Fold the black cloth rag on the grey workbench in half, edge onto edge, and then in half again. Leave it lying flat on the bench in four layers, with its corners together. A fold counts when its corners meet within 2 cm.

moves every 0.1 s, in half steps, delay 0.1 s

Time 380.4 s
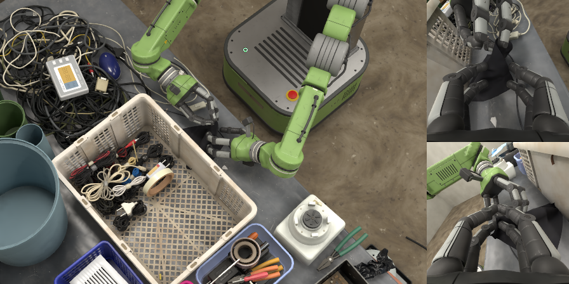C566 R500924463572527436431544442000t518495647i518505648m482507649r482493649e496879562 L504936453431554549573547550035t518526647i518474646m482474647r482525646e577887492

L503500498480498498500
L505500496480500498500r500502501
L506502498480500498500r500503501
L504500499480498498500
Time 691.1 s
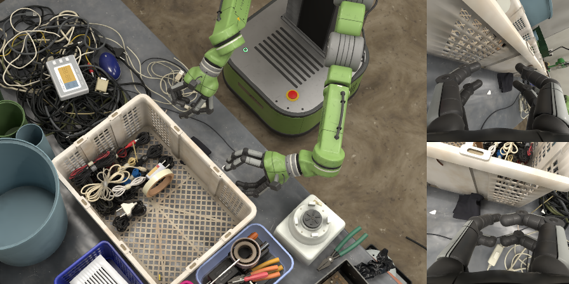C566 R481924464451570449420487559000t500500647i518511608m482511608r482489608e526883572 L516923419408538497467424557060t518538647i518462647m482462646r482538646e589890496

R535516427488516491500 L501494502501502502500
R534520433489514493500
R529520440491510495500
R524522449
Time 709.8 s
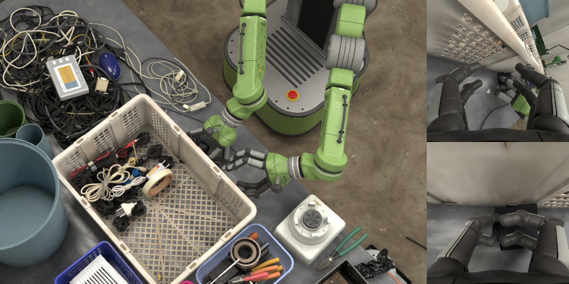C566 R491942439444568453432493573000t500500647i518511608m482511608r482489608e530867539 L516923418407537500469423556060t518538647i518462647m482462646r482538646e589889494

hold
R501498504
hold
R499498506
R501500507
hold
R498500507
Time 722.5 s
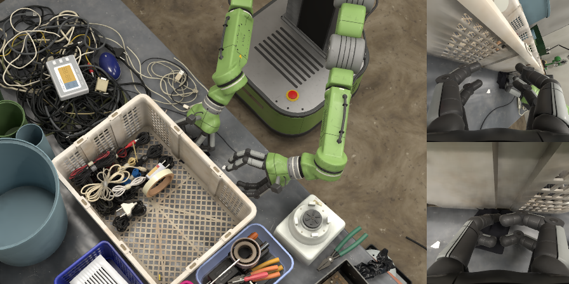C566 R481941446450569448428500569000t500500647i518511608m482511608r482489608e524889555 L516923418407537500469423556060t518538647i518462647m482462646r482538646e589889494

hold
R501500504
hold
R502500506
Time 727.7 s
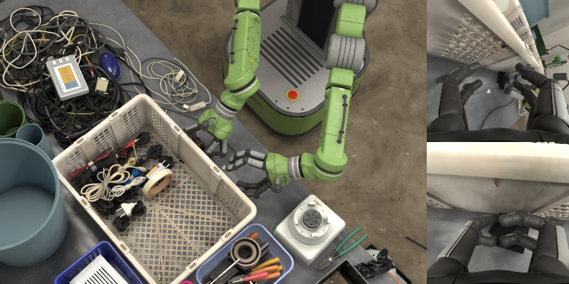C566 R490935438450567445425499566000t500500647i518511608m482511608r482489608e528883549 L516923418407537499469423556060t518538647i518462647m482462646r482538646e589889494

R499506498
hold
hold
hold
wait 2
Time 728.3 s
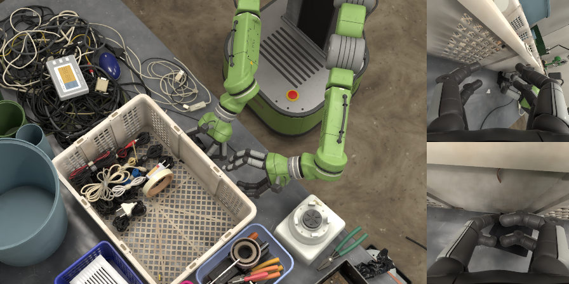C566 R489937437451567445425499566000t500500647i518511608m482511608r482489608e527881548 L516923418407537500469423556060t518538647i518462647m482462646r482538646e589889494

R501496504
hold
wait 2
R500502503
R498510504
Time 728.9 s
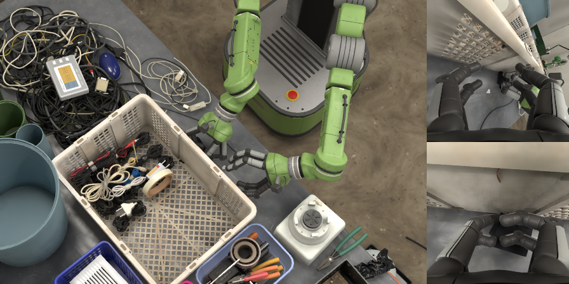C566 R489937437451567445425499566000t500500647i518511608m482511608r482489608e527881548 L516923418407537500469423556060t518538647i518462647m482462646r482538646e589889494

R498514504
R498516504
R496514505
R496508505
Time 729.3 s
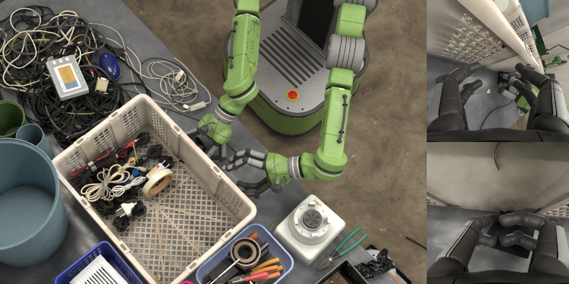C566 R489940437450567445425499566000t500500647i518511608m482511608r482489608e527880547 L516923418407537500469423556060t518538647i518462647m482462646r482538646e589889494

R499504506
R501502504
R501500504
R501500504
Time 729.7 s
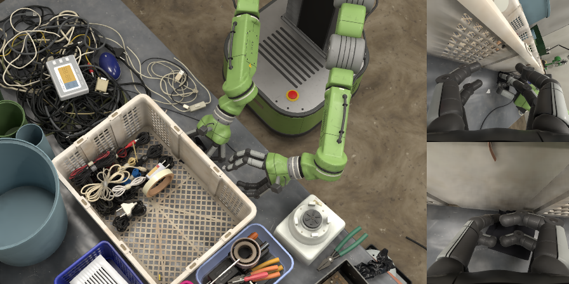C566 R489941437450567445425499566000t500500647i518511608m482511608r482489608e527880547 L516923418407537500469423556060t518538647i518462647m482462646r482538646e589889494

R500500503
R500500503
Rt501500500
hold
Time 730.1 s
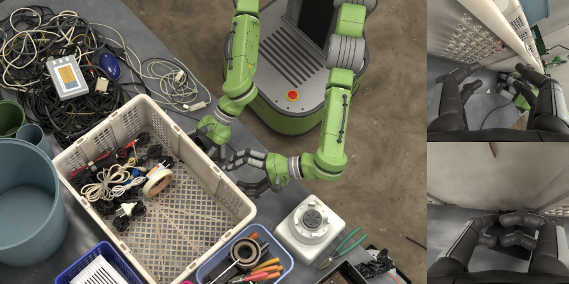C566 R489942437451567445425499566000t500500646i518511608m482511608r482489608e527879547 L516923418407537500469423556060t518538647i518462647m482462646r482538646e589889494

hold
hold
R501500504
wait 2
R498500504t499499501
R496500505
R496500508
R495500509
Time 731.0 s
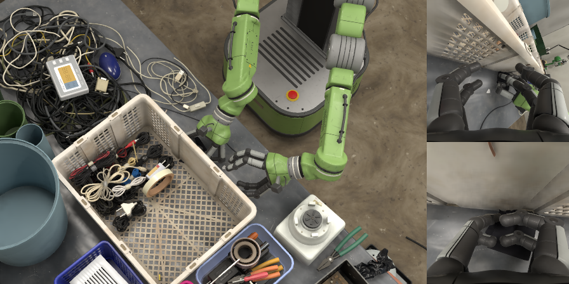C566 R488942437451567445425499566000t500500647i518511608m482511608r482489608e527879547 L516923419407537500469423556060t518538647i518462647m482462646r482538646e589889494

R493502511
R493502511
R493500511
Rt499501499
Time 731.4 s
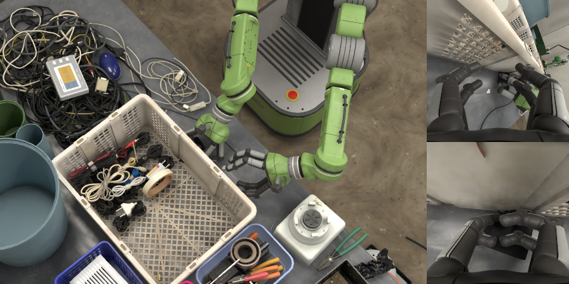C566 R487942439451567445425499566000t500499648i518511608m482511608r482489608e526881548 L516923419407537500469423556060t518538647i518462647m482462646r482538646e589889494

R495500506
hold
Rt499500500
Rt500501499
hold
R500498503
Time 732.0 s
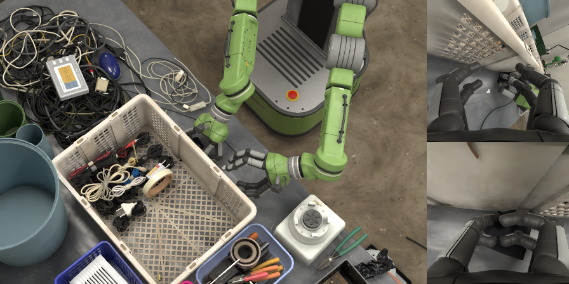C566 R487942439451567445425499566000t500500647i518511608m482511608r482489608e526882549 L516923419407537500469423556060t518538647i518462647m482462646r482538646e589889494

R500496503
R501494504
R501490504t500499500
R501482504
R504476505t500500501
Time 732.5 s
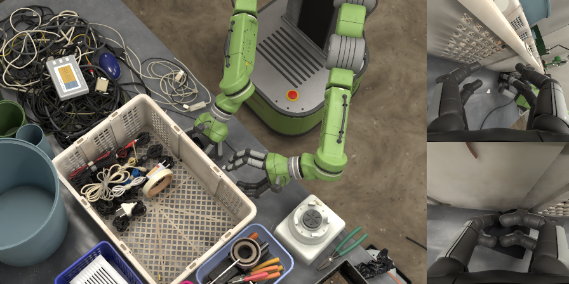C566 R487941439451567445425499566000t500500646i518511608m482511608r482489608e526883549 L516923418407537500469423556060t518538647i518462647m482462646r482538646e589889494

R508470507
R511464507500500497500
R518464514504498495500
R527468522508494494500
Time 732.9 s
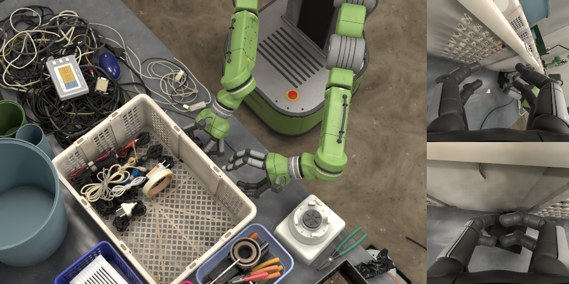C566 R488936440451568445425500566000t500500647i518511608m482511608r482489608e527885551 L516923418407537500469423556060t518538647i518462647m482462646r482538646e589889494

R536472527511490491500
R543476530514488489500
R540480525514490489500
R530486520511492491500
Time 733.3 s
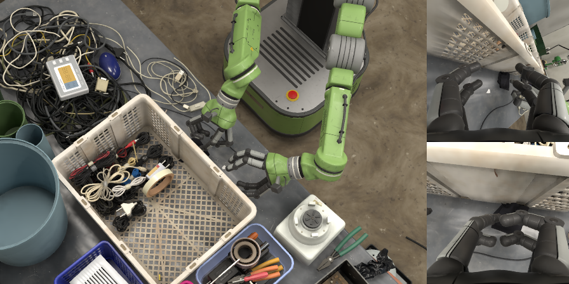C566 R495930445459574447421500561000t500500647i518511608m482511608r482489608e528888555 L516923419407537500469423556060t518538647i518462647m482462646r482538646e589889494

R517492512508496494500
hold
hold
R500498503
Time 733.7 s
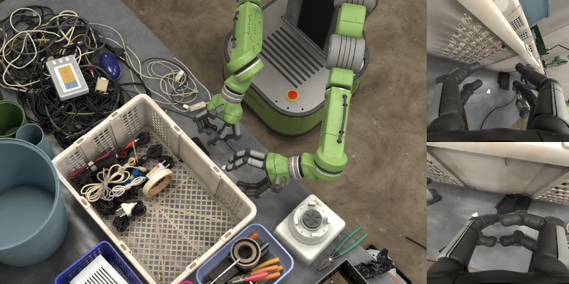C566 R500929447464579450419500559000t500500647i518511608m482511608r482489608e529888555 L516923418407537500469423556060t518538647i518462647m482462646r482538646e589889494

hold
R494500502497500502500
R480502500494504505500
R466506499491508507500
R454508496486512511500
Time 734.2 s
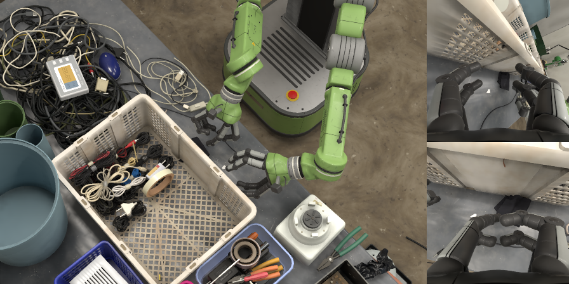C566 R498929447462577449419500559000t500500647i518511608m482511608r482489608e528888556 L516923418407537500469423556060t518538647i518462647m482462646r482538646e589889494

R451512495486512511500
R455512494487510510500
R464514495491506507500
R472518496
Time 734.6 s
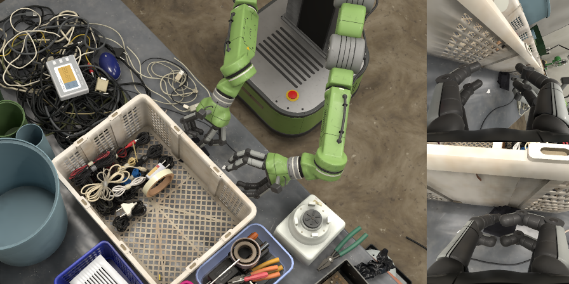C566 R488931445453570446424500565000t500500647i518511608m482511608r482489608e527889556 L516923418407537500469423556060t518538647i518462647m482462646r482538646e589889494

R480516498
R489516499498500501500
R494514499
R498514501
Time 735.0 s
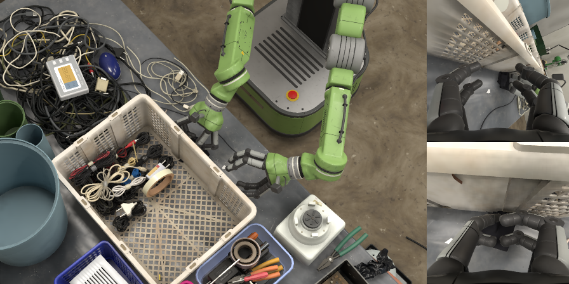C566 R484935444451568445425500566000t500500647i518511608m482511608r482489608e525889555 L516923418407537499469423556060t518538647i518462647m482462646r482538646e589889494

R500514503
R501514504
R501510504
R501508504
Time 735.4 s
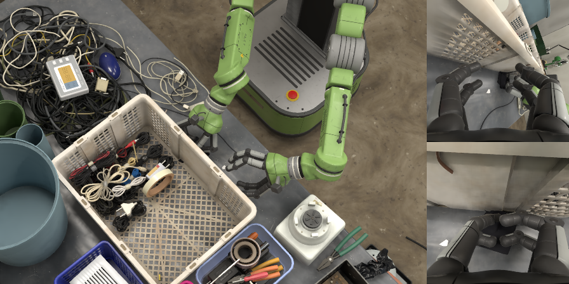C566 R483939444451568445425500566000t500500647i518511608m482511608r482489608e525889555 L516923418407537500469423556060t518538647i518462647m482462646r482538646e589889494

R502504506
R502502506
R503500508
hold
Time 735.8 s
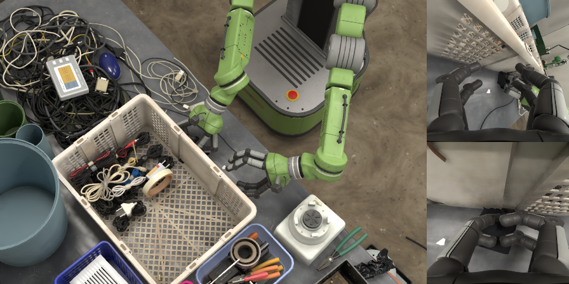C566 R483940445451568445425500566000t500500647i518511608m482511608r482489608e525890556 L516923418407537500469423556060t518538647i518462647m482462646r482538646e589889494

R502498506
hold
hold
hold
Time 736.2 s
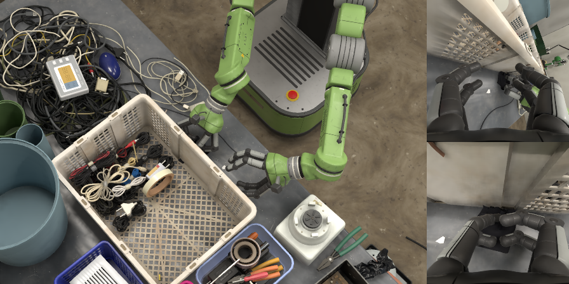C566 R484940445451568445425500566000t500500647i518511608m482511608r482489608e525890556 L516923418407537500469423556060t518538647i518462647m482462646r482538646e589889494

hold
R500496503
R500494503
R498490501
R498486501
R501480502
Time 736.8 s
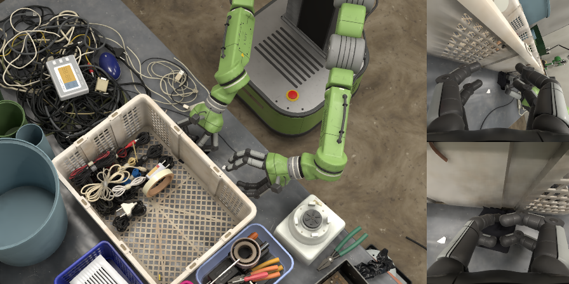C566 R484939445451568445425500566000t500500647i518511608m482511608r482489608e525890556 L516923418407537500469423556060t518538647i518462647m482462646r482538646e589889494

R505474504
R509468505
R515464506503498498500
R529468508506496495500
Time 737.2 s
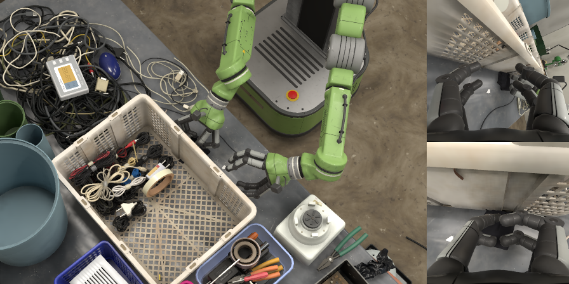C566 R485934446451568445425500566000t500500647i518511608m482511608r482489608e526890557 L516923418407537500469423556060t518538647i518462647m482462646r482538646e589889494

R542474508509492493500
R551482511513490490500
R552482508514490489500
R542486508513492490500
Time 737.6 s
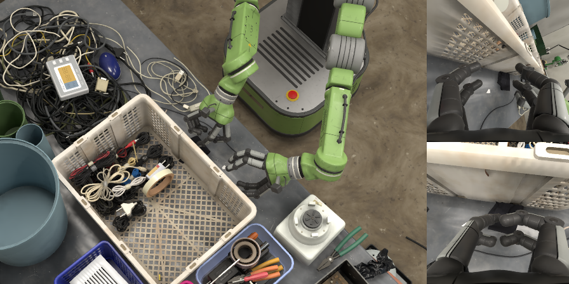C566 R494929447458574447421499562000t500500647i518511608m482511608r482489608e527890557 L516923418407537500469423556060t518538647i518462647m482462646r482538646e589889494

R528492506508494494500
R514494505505496496500
hold
hold
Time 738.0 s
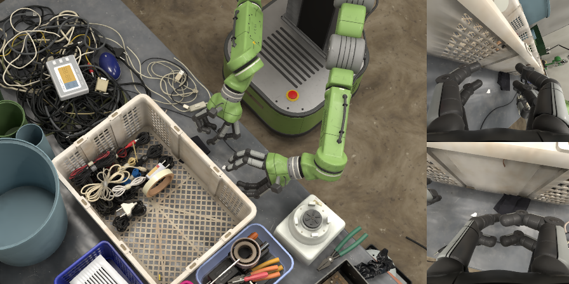C566 R499928448463579450419499558000t500500647i518511608m482511608r482489608e529888556 L516923418407537500469423556060t518538647i518462647m482462646r482538646e589889494

hold
hold
R498504501
R498512501
R497522500498500501500
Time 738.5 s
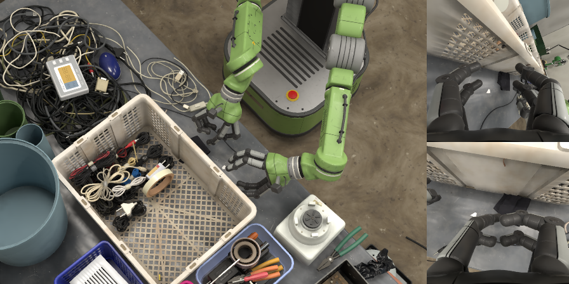C566 R499929448464579450419499558000t500500647i518511608m482511608r482489608e528888556 L516923418407537500469423556060t518538647i518462647m482462646r482538646e589889494

R497528500
R497532500
R498530501
R498522501
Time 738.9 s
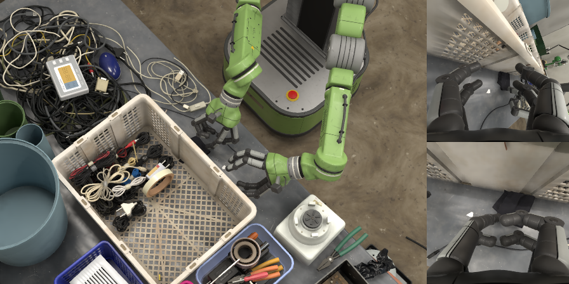C566 R498935447463578450419499558000t500500647i518511608m482511608r482489608e528889556 L516923418407537500469423556060t518538647i518462647m482462646r482538646e589889494

R500518503
R500512503
R501506502
R501502502
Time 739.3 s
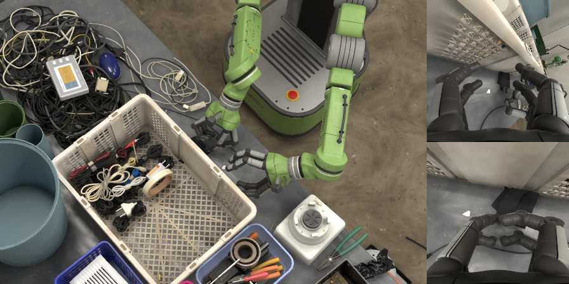C566 R498939447463578450419499558000t500500647i518511608m482511608r482489608e528889556 L516923418407537500469423556060t518538647i518462647m482462646r482538646e589889494

hold
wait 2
R500500503
R500504503
R500506503
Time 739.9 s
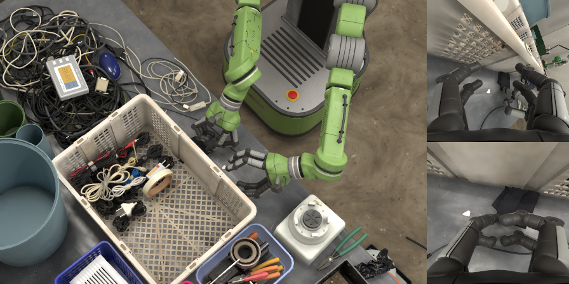C566 R498940447463578450419499558000t500500647i518511608m482511608r482489608e528889556 L516923418407537500469423556060t518538647i518462647m482462646r482538646e589889494

hold
R500502503
hold
R500500503
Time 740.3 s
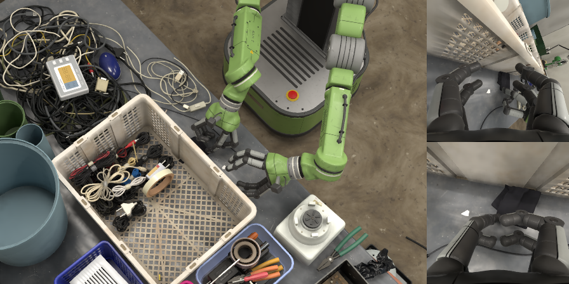C566 R498941447463578450419499558000t500500647i518511608m482511608r482489608e528889556 L516923418407537500469423556060t518538647i518462647m482462646r482538646e589889494

R501500502
hold
R500500503
R500500503
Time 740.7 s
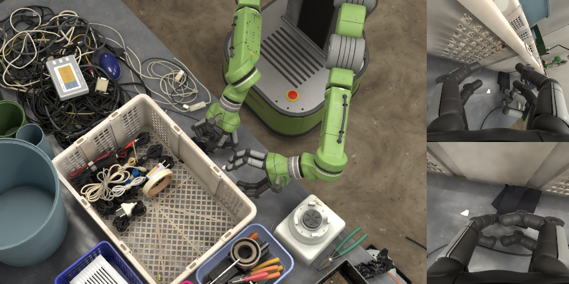C566 R498941447463578450419499558000t500500647i518511608m482511608r482489608e528889555 L516923418407537500469423556060t518538647i518462647m482462646r482538646e589889494

hold
R500500503
R500502503
hold
R498502501t500499500
hold
R496500501
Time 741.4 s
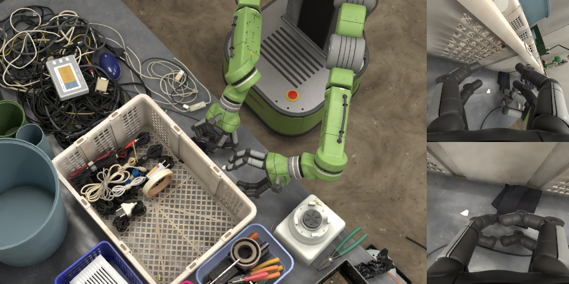C566 R498942447463578450419499558000t500501647i518511608m482511608r482489608e528889555 L516923419407537500469423556060t518538647i518462647m482462646r482538646e589889494

R494500499
R496500498
R496500498
Rt500498500
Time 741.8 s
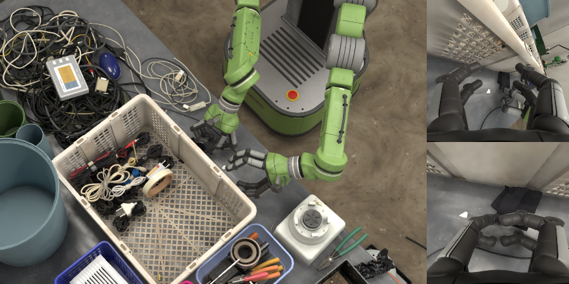C566 R498942446463578450419499558000t500501647i518511608m482511608r482489608e528888555 L516923419407537500469423556060t518538647i518462647m482462646r482538646e589889494

hold
hold
R500496503
hold
R498490501
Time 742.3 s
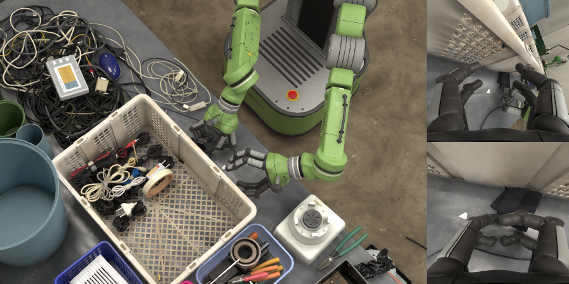C566 R497942446463578450419499558000t500500646i518511608m482511608r482489608e528888554 L516923418407537500469423556060t518538647i518462647m482462646r482538646e589889494

R497484500t500499501
R496478498t500500501
R495474494498500501500t500501500
R491472489495504504500
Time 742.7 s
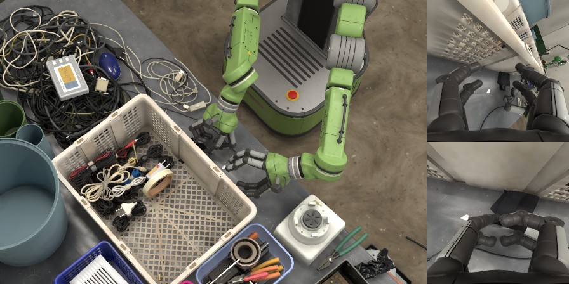C566 R496939445463578450419499558000t500499647i518511608m482511608r482489608e527887554 L516923418407537500469423556060t518538647i518462647m482462646r482538646e589889494

R487476487492506506500
R482486483486510508500
R480494480483514511500
R482502483486512511500
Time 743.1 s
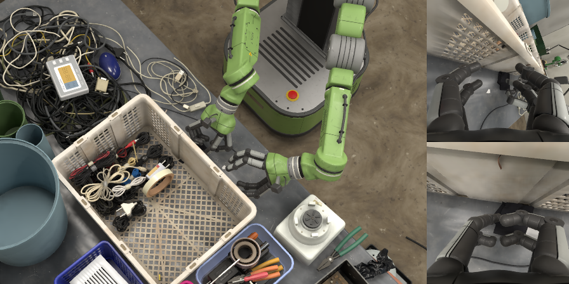C566 R493935441457573447422500563000t500500647i518511608m482511608r482489608e527886552 L516923418407537500469423556060t518538647i518462647m482462646r482538646e589889494

R487506487491506507500
R492506493495502504500
R496504498
hold
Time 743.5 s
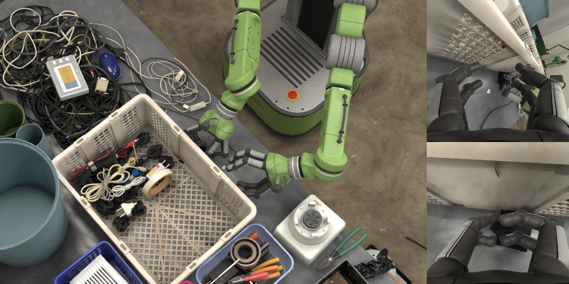C566 R491937439451568445425500566000t500500647i518511608m482511608r482489608e528883550 L516923418407537500469423556060t518538647i518462647m482462646r482538646e589889494

hold
hold
R502500506
R506504508
R507508509
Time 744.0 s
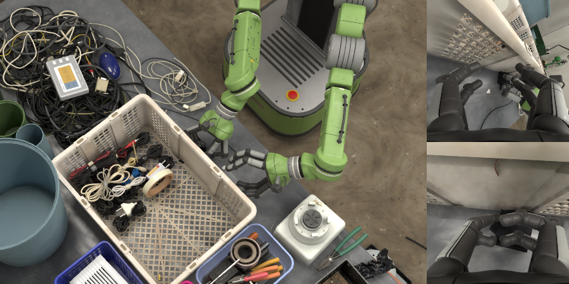C566 R491937439451568445425500566000t500500647i518511608m482511608r482489608e528883550 L516923418407537500469423556060t518538647i518462647m482462646r482538646e589889494

R508508507
R505510506
R504508505
R501506504
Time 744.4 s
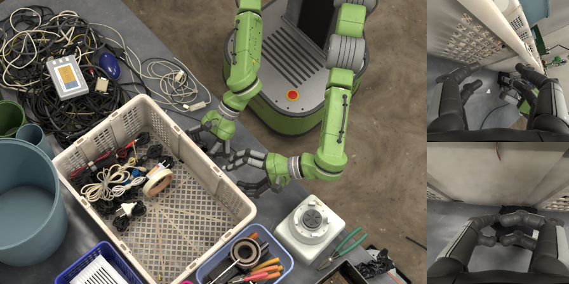C566 R492939440451568445425500566000t500500647i518511608m482511608r482489608e528885551 L516923418407537500469423556060t518538647i518462647m482462646r482538646e589889494

R498504501
R496502501
R496500501
R494498499
